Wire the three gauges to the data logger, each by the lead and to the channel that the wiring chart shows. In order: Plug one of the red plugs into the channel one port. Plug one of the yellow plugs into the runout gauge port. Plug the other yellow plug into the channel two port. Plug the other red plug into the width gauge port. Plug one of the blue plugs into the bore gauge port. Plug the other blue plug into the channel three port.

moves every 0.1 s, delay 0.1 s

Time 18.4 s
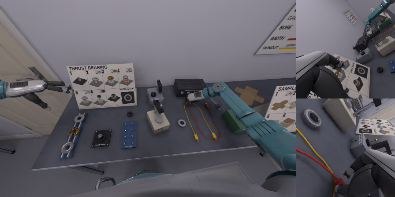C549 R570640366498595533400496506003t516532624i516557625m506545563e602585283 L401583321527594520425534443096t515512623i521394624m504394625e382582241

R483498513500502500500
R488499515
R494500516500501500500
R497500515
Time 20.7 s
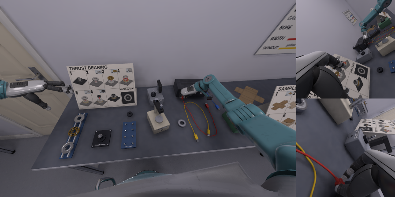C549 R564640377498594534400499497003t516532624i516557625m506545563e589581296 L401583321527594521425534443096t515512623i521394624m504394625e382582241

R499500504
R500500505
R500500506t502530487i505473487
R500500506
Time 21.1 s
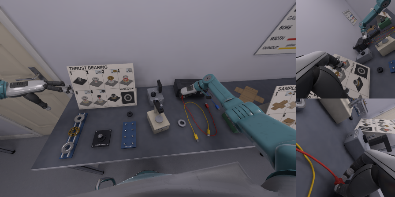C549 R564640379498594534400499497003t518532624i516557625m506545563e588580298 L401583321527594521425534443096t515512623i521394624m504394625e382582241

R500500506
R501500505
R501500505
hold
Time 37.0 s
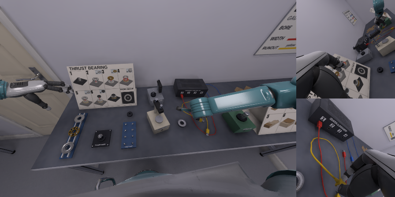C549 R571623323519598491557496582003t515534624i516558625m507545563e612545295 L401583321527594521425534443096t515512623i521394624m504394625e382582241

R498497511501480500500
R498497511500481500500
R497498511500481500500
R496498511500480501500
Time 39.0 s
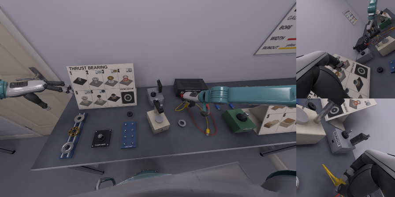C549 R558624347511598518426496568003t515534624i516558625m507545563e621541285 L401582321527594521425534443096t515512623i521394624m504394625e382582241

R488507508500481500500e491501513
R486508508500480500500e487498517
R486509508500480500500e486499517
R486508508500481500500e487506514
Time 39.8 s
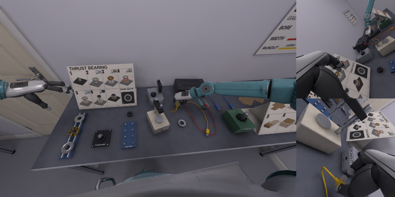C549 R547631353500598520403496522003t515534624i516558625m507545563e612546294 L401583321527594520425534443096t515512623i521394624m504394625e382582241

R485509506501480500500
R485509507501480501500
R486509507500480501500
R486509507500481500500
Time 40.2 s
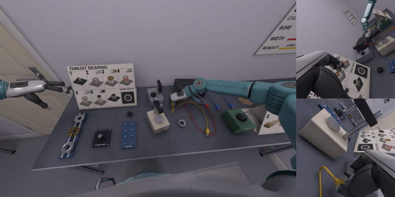C549 R540635356493598519401495490002t515534624i516558625m507545563e603557300 L401583321527594520425534443096t515512623i521394624m504394625e382582241

R490506505500488499500
hold
R500500500501499500500
hold
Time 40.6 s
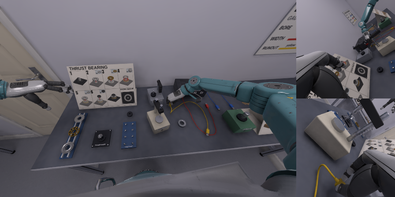C549 R537636357491598519402495479002t515534624i516558625m507545563e598560302 L401583321527594521425534443096t515512623i521394624m504394625e382582241

hold
hold
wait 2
R491502499
R481505498501500500500
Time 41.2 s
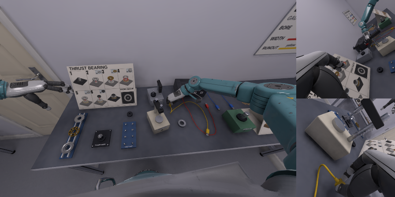C549 R537637357491598519402495479002t515534624i516558625m507545563e598560302 L401583321527594521425534443096t515512623i521394624m504394625e382582241

R476506498502500500500
R477505498e490500507
R479504498
R480503498501501500500
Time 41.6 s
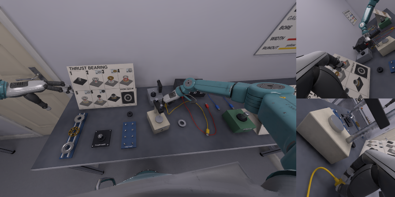C549 R528638356491597521402495479002t515534624i516558625m507545563e594560305 L401582321527594520425534443096t515512623i521394624m504394625e382582241

R483502497
R485502497
R486502497
R486501497
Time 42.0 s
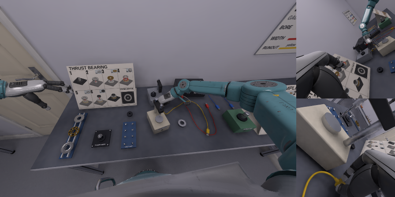C549 R521639355491597522402496479002t515534624i516558625m507545563e590561307 L401582321527594521425534443096t515512623i521394624m504394625e381582241

R492500498
R497500500
hold
hold
hold
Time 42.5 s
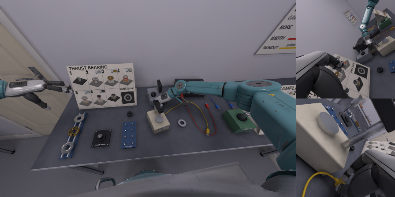C549 R518640355491597522402496479002t515534624i516558625m507545563e589561307 L401582321527594520425534443096t515512623i521394624m504394625e382582241

hold
R498500500500500501500
R497499500501500502500
hold
hold
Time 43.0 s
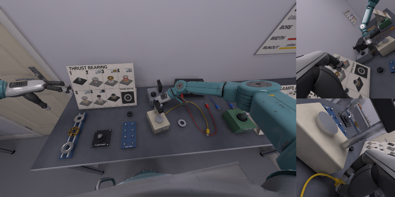C549 R517639355489597522402494479003t515534624i516558625m507545563e589561307 L401582321527594520425534443096t515512623i521394624m504394625e382582241

hold
hold
hold
hold
hold
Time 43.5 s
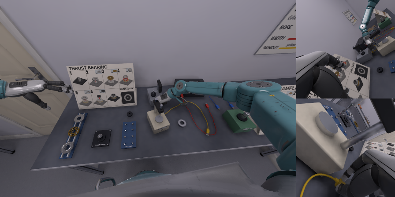C549 R517639355489597523402494479003t515534624i516558625m507545563e589561307 L401582321527594520425534443096t515512623i521394624m504394625e382582241

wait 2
R500500501
R500501502
R500501503
R499500504
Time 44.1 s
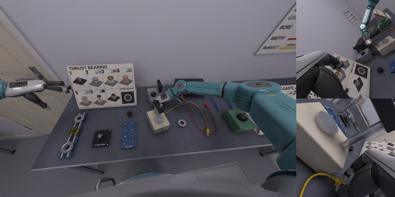C549 R517640355489597523402494479003t515534624i516558625m507545563e589562307 L401582321527594521425534443096t515512623i521394624m504394625e381582241

R499500504
R499500504
R499500505
R499499506500499500500
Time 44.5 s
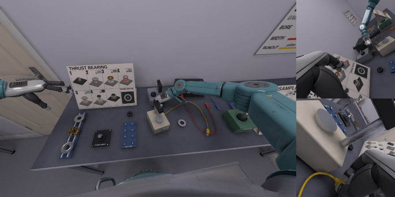C549 R517640356489597522402494479003t516534624i516558625m507545563e588562307 L401582321527594521425534443096t515512623i521394624m504394625e381582241

R499500506
R498500506500499500500
R499499507
R499499508501499501500
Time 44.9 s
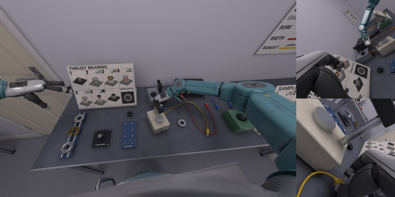C549 R516640358489597521403494478003t517534624i516558625m507545563e586563308 L401582321527594521425534443096t515512623i521394624m504394625e381582241

hold
R500500506501500500500t499528488
hold
hold
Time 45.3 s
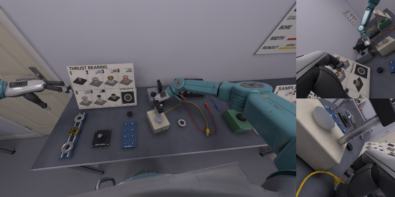C549 R516639358489597521403494476002t519534624i516558625m507545563e585563308 L401582321527594521425534443096t515512623i521394624m504394625e381582241

R501500507
R501500507501500500500
R501500507501499500500
R502500508
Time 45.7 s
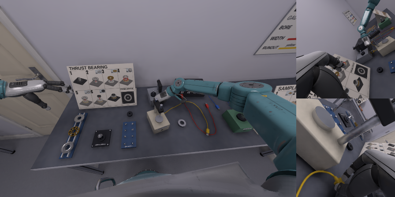C549 R516639358489597521403494475002t519534624i516558625m507545563e585563308 L401582321527594521425534443096t515512623i521394624m504394625e381582242

hold
R502500507501500500500
R502500506
Rt499527489i505472486
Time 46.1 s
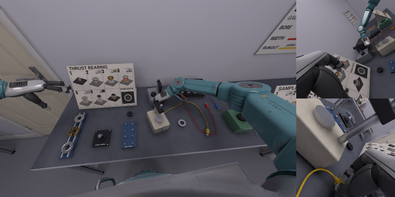C549 R517639359488597521404494474002t517534624i516558625m507545563e585564308 L401582321527594521425534443096t515512623i521394624m504394625e382582241

hold
hold
R502500503
R502500502
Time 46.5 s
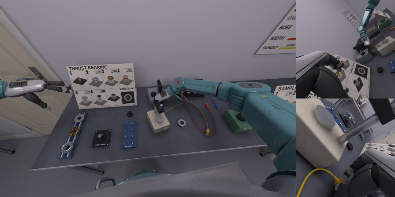C549 R517639359488597521404494474002t517534624i517558625m507545563e585564308 L401582321527594521425534443096t515512623i521394624m504394625e381582241

R502500500
R502500499
R502500499500500500500e501497500
hold
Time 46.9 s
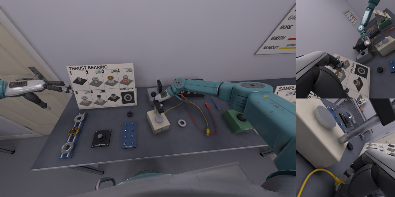C549 R517639358488597522404494474002t515534624i516558625m507545563e586563307 L401582321527594520425534443096t515512623i521394624m504394625e382582241

hold
hold
hold
R501500501
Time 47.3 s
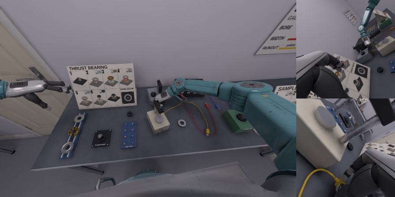C549 R517640358488597521404494474002t515534624i516558625m507545563e586563308 L401583321527594520425534443096t515512623i521394624m504394625e382582241

R501500502
hold
R501500502
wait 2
Rt500514495i502485494
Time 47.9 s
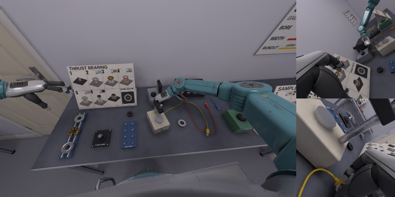C549 R517640359488597521404494474003t515534624i516559625m507545563e585563308 L401583321527594521425534443096t515512623i521394624m504394625e382582241

Rt499500500i500499500
Rt500499500i500501500
R500500502t500498500i500501500
Rt500498500i500501500
Rt500497500i500501500
Rt500492500i500508499m500499504
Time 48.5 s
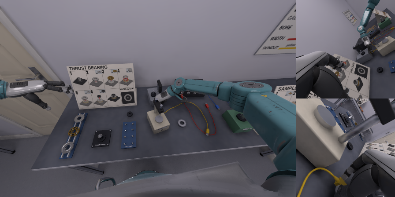C549 R517640359488597521404494474007t515532624i516562626m507545563e585563308 L401583321527594520425534443096t515512623i521394624m504394625e382582241

Ri499510499
Ri499508499m500499508
Ri499503500m500499507
Ri500499500m499500506
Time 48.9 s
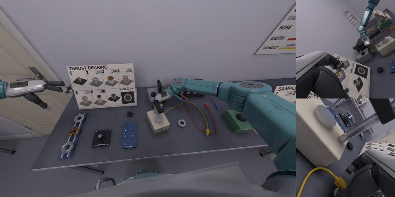C549 R517640359488597521404494474017t515525624i515571625m507543567e585563308 L401583321527594521425534443096t515512623i521394624m504394625e382582241

Rm499501504
Rm500501502
hold
Rm500500501
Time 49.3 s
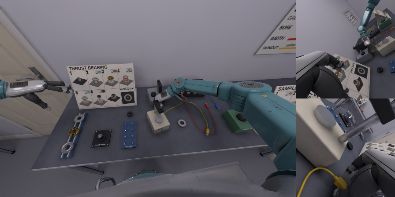C549 R517640359488597521404494474018t515524624i515570625m506544574e585563308 L401583321527594521425534443096t515512623i521394624m504394625e382582241

R500499500
R500491498
R501482497
R504477497
R508478497
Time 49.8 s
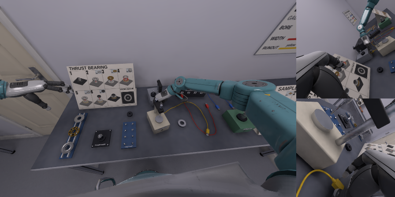C549 R518635358488597522404494474018t515524624i515570625m506543574e588560308 L401583321527594521425534443096t515512623i521394624m504394625e382582241

R517481497501506500500e522483494
R525484497501512500500
R533488497502515500500
R536492498502517500500
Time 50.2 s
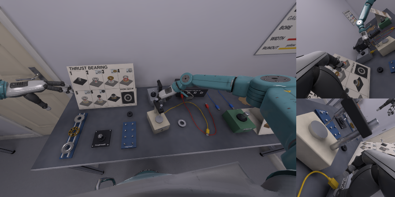C549 R524628357490597524402495482018t515524624i515570625m506543574e596554305 L401583321527594521425534443096t515512623i521394624m504394625e382582241

R534494498502518499500e528481484
R529495496502518499500
R523495495502518499500
R519495495502519499500e511479491
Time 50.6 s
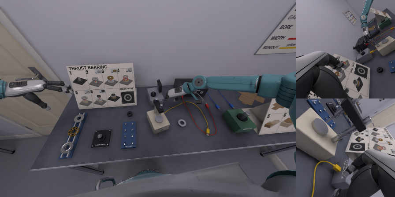C549 R538624356498596528400496507018t515524624i515570625m506543574e608546298 L401582320527594520425534443096t515512623i521394624m504394625e381582241

R516496494501519499500e511488490
R515496493501518499500
R515497494501519499500
R515496495502520499500
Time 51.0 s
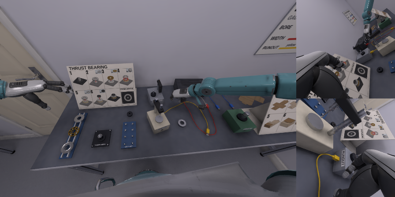C549 R547622353508595530407497536018t515524624i515570625m506543574e615542292 L401582321527594520425534443096t515512623i521394624m504394625e382582241

R516496495502520499500
R516495495502519499500
R516495495502519499500
R517496495502519499500
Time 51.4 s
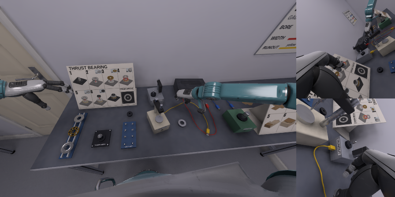C549 R553621351517594529419497558018t515524624i515570625m506543574e619546287 L401582321527594521425534443096t515512623i521394624m504394625e381582241

R517496495502520499500
R516496495502519499500
R515497494501519499500
R514498494501519499500
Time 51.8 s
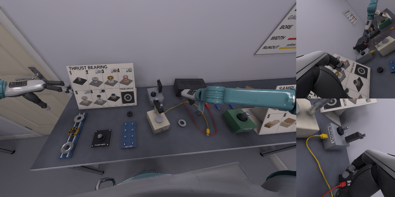C549 R560619349525593526438496578018t515524624i515570625m506543574e621548283 L401582321527594521425534443096t515512623i521394624m504394625e381582241

R512498494501519499500
R510499494500519499500
R509500493500519499500
R509501493499519498500e493501509
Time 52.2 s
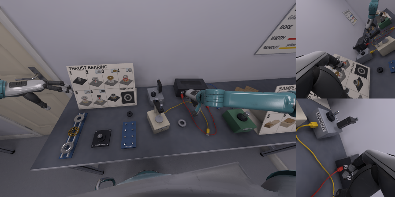C549 R566618346532593518461495592018t515524624i515570625m506543574e621549283 L401582321527594521425534443096t515512623i521394624m504394625e381582241

R509501493499519498500
R509500493500520499500
R508501492500520499500
R508500493500519499500
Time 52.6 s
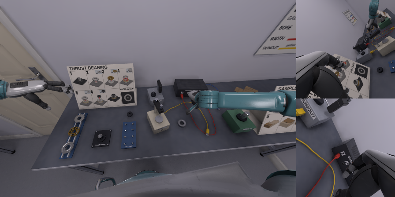C549 R570619343538592508489496599018t515524624i515570625m506543574e618551287 L401583321527594520425534443096t515512623i521394624m504394625e382582241

R509500493499519498500
R510500494499519498500
R510500494499519499500e492498510
R510501493500519499500
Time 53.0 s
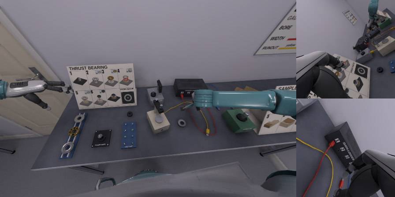C549 R574619340540592497517497599018t515524624i515570625m506543574e615553290 L401583321527594520425534443096t515512623i521394624m504394625e382582241

R510500493500519498500
R510500493499519499500
R510500493499519499500
R510500493500519499500
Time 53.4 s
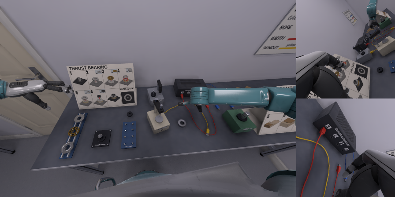C549 R578619336538591484546497589018t515524624i515570625m506543574e612553293 L401582321527594521425534443096t515512623i521394624m504394625e382582241

R510500492500519499500
R510500492499519499500
R509501492499519499500e495501504
R508501493499519499500e495498506
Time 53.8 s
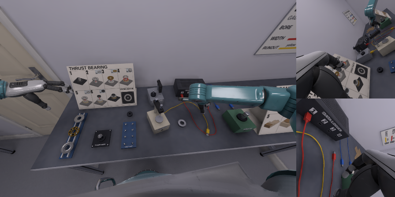C549 R582619332533591473569497573018t515524624i515570625m506543574e611555294 L401582321527594521425534443096t515512623i521394624m504394625e382582241

R508502493500519499500e495494507
R508503493499519499500e495491507
R507503492499519500500e495490506
R506504491499520500500e495490506
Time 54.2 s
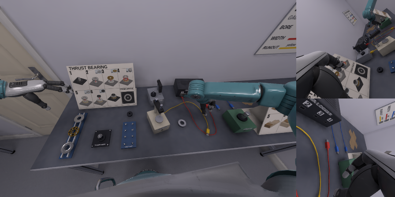C549 R585619329527590465584496554018t515524624i515570625m506543574e609552296 L401582321527594521425534443096t515512623i521394624m504394625e382582241

R506505491499519500500e496491506
R506504492499519500500e496490505
R506504492499519500500e497490505
R505504492500519500500e497490504
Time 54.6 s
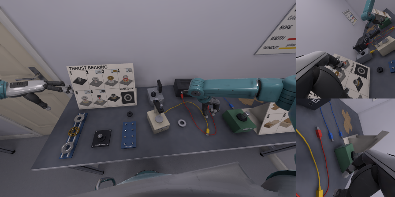C549 R587622325516589458596497528018t515524624i515570625m506543574e608549298 L401583321527594520425534443096t515512623i521394624m504394625e382582241

R506505492499519500500
R506503492499519500500e499494501
R506504490499519500500
R505503491500519500500
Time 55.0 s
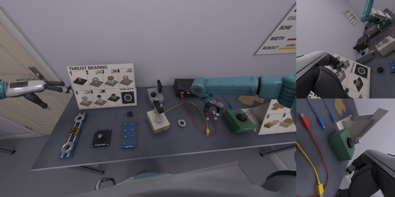C549 R589624321503589455600497501018t515524624i515570625m506543574e607546299 L401583321527594520425534443096t515512623i521394624m504394625e382582241

R506505491499519500500
R507505491499519500500
R506505491499519500500
R505505491499519500500e505501495
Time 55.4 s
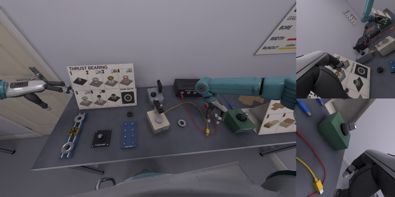C549 R591625317489589455595496470018t515524624i515570625m506543574e610548297 L401583321527594520425534443096t515512623i521394624m504394625e382582241

R503503494500512500500
R502501498500505500500
hold
hold
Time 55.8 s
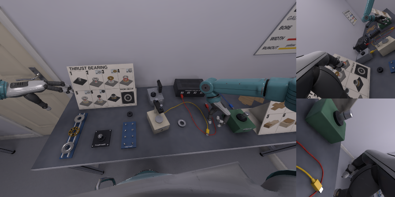C549 R592627315483588457590496456018t515524624i515570625m506543574e611548296 L401583321527594521425534443096t515512623i521394624m504394625e382583241

R499514500
R499527499
R500534499500500499500
R500534500
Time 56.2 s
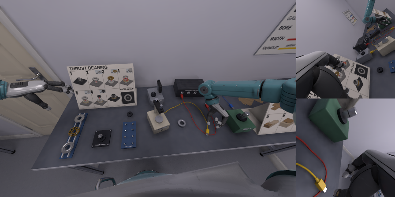C549 R592634315483588456590496456018t515524624i515570625m506543574e608552298 L401583321527594520425534443096t515512623i521394624m504394625e382583241

R500527500
R500518499
R500512500500500500500
R500510500
